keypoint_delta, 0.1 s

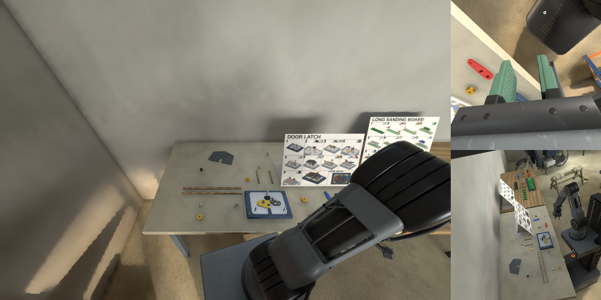R 431 657 190, 2 100 -2, -46 -1 -89, 32. Base. Camera 1615, 0 68 73, 100 0 0

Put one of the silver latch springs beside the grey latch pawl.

R507502506498500501502500499 B500500500
